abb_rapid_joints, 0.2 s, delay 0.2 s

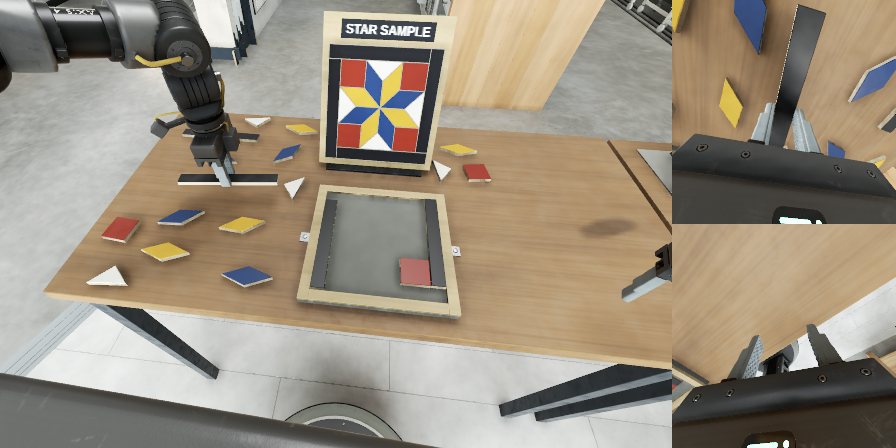R joints 128 70 -128 126 -81 9 -14, 380 -450 86, 0 1 -100, -39 -92 0, 62. L joints 108 34 -119 88 -72 16 61, 579 315 68, 0 0 -100, 99 14 0, 26. Torso joints 683. Base. Head 8 52. Camera 125 11 525, 61 9 -79, 14 -99 0
T_ROB_R: MoveAbsJ [127.5,69.6,-127.6,126.2,-81.1,9.1,-13.9], vmax, fine, tool0;
T_ROB_R: g_MoveTo 62.0;
T_ROB_L: MoveAbsJ [108.2,33.6,-118.8,87.6,-72.3,15.6,60.7], vmax, fine, tool0;
T_ROB_L: g_MoveTo 26.2;
Set_torso [682.5];
Set_base [0.0,0.0,0.0];
Set_head [8.0,52.0];

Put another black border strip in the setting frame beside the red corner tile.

T_ROB_R: MoveAbsJ [128.2,69.6,-127.4,126.3,-81.6,9.8,-13.9], vmax, fine, tool0;
T_ROB_L: MoveAbsJ [109.2,30.0,-115.8,99.4,-71.5,14.1,74.4], vmax, fine, tool0;
T_ROB_L: g_MoveTo 22.4;
Set_torso [677.8];
